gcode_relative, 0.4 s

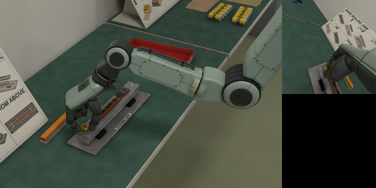R 540 403 923, 0 0 -100, 57 82 0, 11, tips 20 36 148, 21 77 149, 9 54 76, -13 51 68. Camera -263 871 1737, 60 -52 -61, -68 -74 -4

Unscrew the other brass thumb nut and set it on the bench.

G91 G1 X0.5 Y0.0 Z1.3 A0.0 B0.1 C11.0 S0.0
